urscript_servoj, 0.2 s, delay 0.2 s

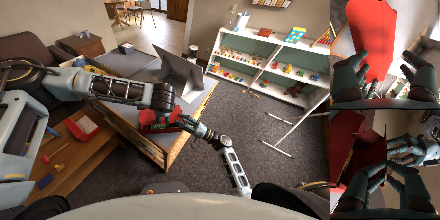R joints -22 8 2 112 111 -59 -114, 410 -86 965, 50 85 19, -35 -1 94, 0, tips 18 -3 131, 19 9 131, -19 6 131, -19 -7 131. L joints 99 18 -100 116 65 -85 -78, 441 -6 1007, 50 1 -87, 87 2 50, 74, tips 18 45 131, 19 -45 131, -19 -45 131, -19 45 131. Torso joints 721. Base. Head -3 53. Camera 127 -4 1417, 60 -3 -80, -5 -100 0
servoj([-0.3834, 0.1471, 0.0267, 1.9559, 1.9444, -1.0210, -1.9964]) # right
rq_move(255) # right
set_thumb([0.018, -0.003, 0.131]) # right
set_index([0.019, 0.009, 0.131]) # right
set_middle([-0.019, 0.006, 0.131]) # right
set_ring([-0.019, -0.007, 0.131]) # right
servoj([1.7329, 0.3106, -1.7490, 2.0237, 1.1349, -1.4833, -1.3557]) # left
rq_move(87) # left
set_thumb([0.018, 0.045, 0.131]) # left
set_index([0.019, -0.045, 0.131]) # left
set_middle([-0.019, -0.045, 0.131]) # left
set_ring([-0.019, 0.045, 0.131]) # left
set_torso([0.721])
set_base([0.000, 0.000, 0.0000])
set_head([-0.0506, 0.9188])

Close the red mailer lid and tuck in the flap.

servoj([-0.3838, 0.1450, 0.0275, 1.9557, 1.9445, -1.0221, -2.0052]) # right
set_thumb([0.018, 0.015, 0.121]) # right
set_index([0.019, -0.028, 0.101]) # right
set_middle([-0.019, -0.025, 0.110]) # right
set_ring([-0.019, 0.029, 0.103]) # right
servoj([1.7286, 0.3143, -1.7536, 2.0269, 1.1278, -1.4784, -1.3539]) # left
set_base([0.000, 0.000, -0.0001])
